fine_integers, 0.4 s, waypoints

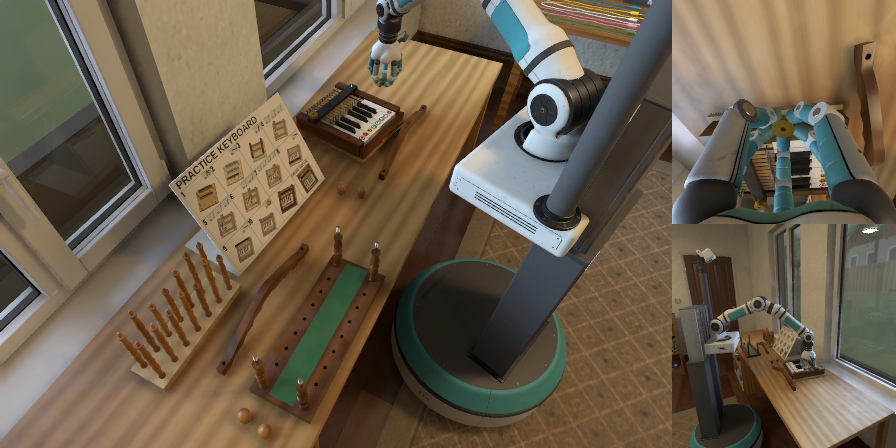R 689 -190 110, 0 0 -100, -62 79 0, 21, tips 0 -18 145, 16 -5 145, 11 14 145, -12 15 146, -18 -5 146. Base. Camera -159 909 1017, 44 -45 -77, -71 -70 0
68896,-18991,10995,10283,-29676,-59,2057,0,-1806,14510,1638,-486,14502,1070,1427,14536,-1178,1485,14560,-1838,-545,14583,0,0,0

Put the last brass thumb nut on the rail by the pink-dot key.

76345,-12845,12188,16608,-26694,11,555,0,557,12926,-1462,515,12002,-1101,-1287,11917,1096,-1406,11807,1761,355,11784,5,3,1
